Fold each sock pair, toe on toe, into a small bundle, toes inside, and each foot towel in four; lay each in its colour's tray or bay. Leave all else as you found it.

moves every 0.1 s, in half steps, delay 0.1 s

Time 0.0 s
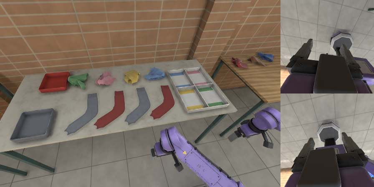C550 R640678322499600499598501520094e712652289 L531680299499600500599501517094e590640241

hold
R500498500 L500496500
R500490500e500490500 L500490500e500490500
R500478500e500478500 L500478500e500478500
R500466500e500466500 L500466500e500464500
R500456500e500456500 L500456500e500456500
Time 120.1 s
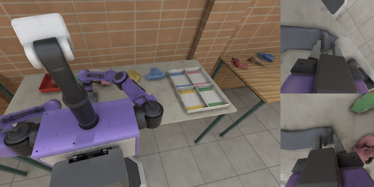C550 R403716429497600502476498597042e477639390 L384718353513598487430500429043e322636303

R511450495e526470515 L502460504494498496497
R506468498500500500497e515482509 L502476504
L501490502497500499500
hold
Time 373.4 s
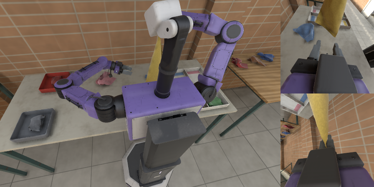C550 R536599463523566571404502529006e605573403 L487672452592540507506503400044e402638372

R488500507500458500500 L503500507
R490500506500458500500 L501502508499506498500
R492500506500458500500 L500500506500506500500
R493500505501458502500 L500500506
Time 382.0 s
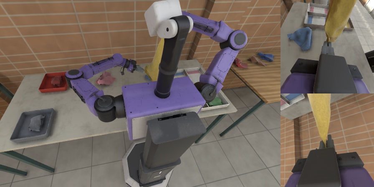C550 R538602462501572570400498503006e617582407 L509671453587549506505503400002e410631383

R515514483492530501500 L446468479498498512500e473468466
R515516483492530501500 L448474478499498513500e471472462
R512518482492532501500 L447478476499496513500e473474461
R509518481490530502500 L448482474499496518500
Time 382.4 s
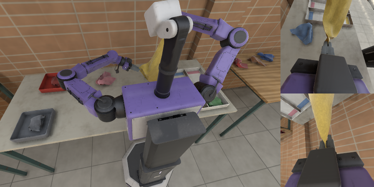C550 R540604460511575566402498519006e615579405 L501667450583555507506503400002e406627379

R506522478487530505500 L447484470498496520500
R503528477486528508500 L446482468497496523500
R505534476486528508500 L446482464497496525500
R506542474486528508500 L445484462497498525500
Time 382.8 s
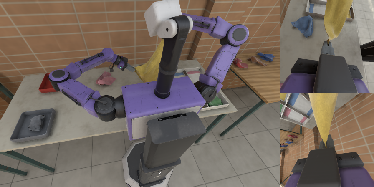C550 R541608456520579558407497536006e611575402 L491663445577564508509503400002e402622371

R506546472484528509500 L443486461495498526500
R507552469484528509500e496498500 L441486462495496526500
R507554469484526509500 L441488462495496526500
R509556470486526508500 L445488462497496525500
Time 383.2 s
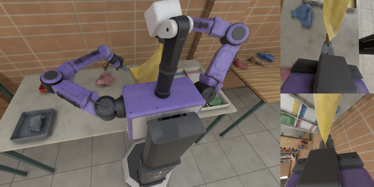C550 R542616452525585546415497552006e609573401 L481661438566575509510502401002e398617364

R510556472486528508500 L449490460495498526500
R509554470484528509500 L452490461495496526500
R509554468484528509500 L455492460495496526500
R509552468484528509500 L462494461497496525500
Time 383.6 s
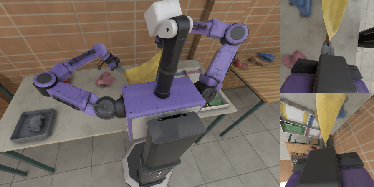C550 R544626447527590535425498566006e609573401 L472659431554584509512502401002e396614356

R509552468486528508500 L468496464497498525500
R507550469487526512500e512510508 L472498464497498523500
R506550467490524513500e519516509 L477500464496498521500e496498484
R504552468491522515500 L480502461496498521500e498498484
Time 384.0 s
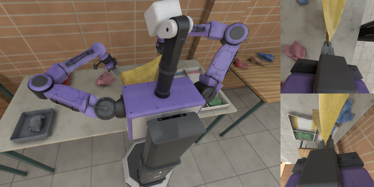C550 R545635441527594522437500577006e610574401 L466658425541591508514503401002e395613351

R502554467491522515500 L481502460496498521500e498500486
R500556463491522515500 L483502457496498521500
R499558461493522514500 L482500456496498521500
R501560461493522516500 L483502457495498519500
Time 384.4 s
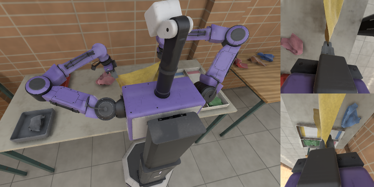C550 R545644436521597514448500585006e614577403 L462658418529595507515502401002e395613348

R503560460493524516500 L483504459495498519500
R501554461492524516500 L488504461493498520500
R499548466491522515500 L493500466494500522500
R499544470491522515500 L494498470496500521500
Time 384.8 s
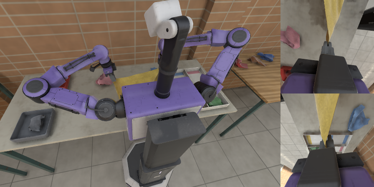C550 R545655429514599507460499592006e618580403 L459659410518598505516502401002e394612345

R498540473491522515500 L495498476496498521500
R499534477493522516500 L495500483496498521500
R501528480493522514500 L497500488497498519500
R502518488496514510500 L500500494497500514500
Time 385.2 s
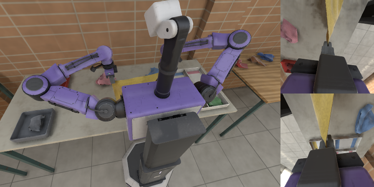C550 R545662424505600500475501597006e622584404 L458659406503600502517501401002e396608347

hold
R499502498499502503500
hold
hold
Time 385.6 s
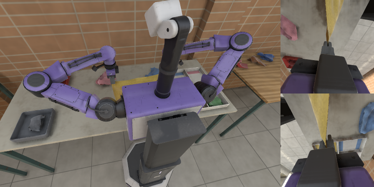C550 R546664423501600498479502598006e624585403 L458659405499600501516501401002e397606348

hold
hold
hold
hold
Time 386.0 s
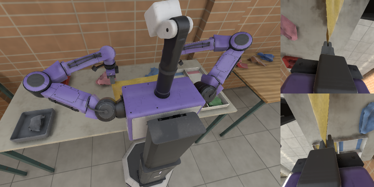C550 R545664423501600498479502598006e624585403 L458659405499600501516501401002e397606348

hold
hold
R500508504e499506509 L499500503
R499514509e497508514 L499502507
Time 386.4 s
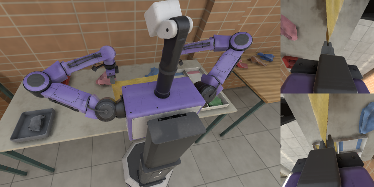C550 R545664423501600498479502598006e624585404 L458659405499600501516501401002e397606348

R499522513e496510517 L498504512
R501524517e493510516 L497506514
R499528520e492510516 L494508518
R498528522e490510517 L493508520
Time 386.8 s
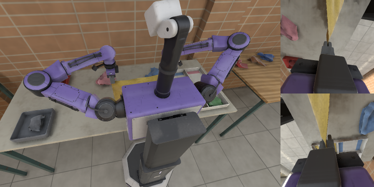C550 R545667425501600498479502598006e623586406 L458659407499600501517501401002e397606349

R497526525e488510518 L492510523
R497524529e488510518 L493510525
R494522533e488510518 L492512529
R495522535e485512521 L493514535
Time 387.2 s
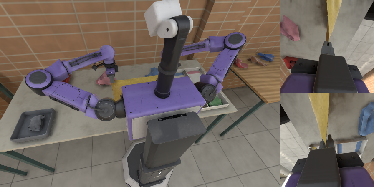C550 R545672429501600498479502598006e621588409 L456661411499600500516501401002e397606351

R493522535e485512521 L492516538
R492522538e483512522 L488516539
R490522539e481512521 L488516539502498499500
R491520542e482512520 L489518541
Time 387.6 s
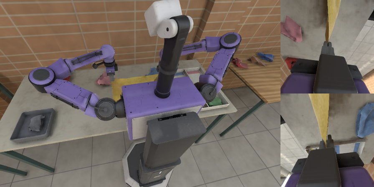C550 R544676435501600498479502598006e618590413 L455664417499600500516501401002e398606355

R493520542e482514520 L489520541
R496520543e484514519 L489520541
R496522543e484516519 L490522543
R495522541e484516519 L491524542
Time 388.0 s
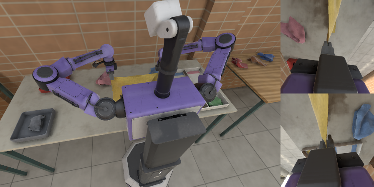C550 R542680443501600498479502598006e615592417 L453667424499600501517501401002e400607359

R495524541e482516520 L491528542
R493526542e482518520 L491530541
R493532540e481520521 L491534541
R493534540e479522522 L491536541
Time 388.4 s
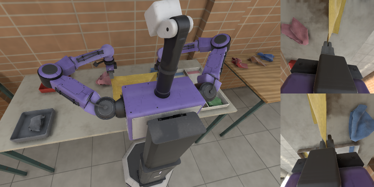C550 R541684450501600498479502598006e612595420 L451672432499600501517501401002e401608365

R494538537e479524522 L491538542
R494542537e479526522 L493538540
R493542535e479526522 L492538538
R494538537e480526519 L494538537
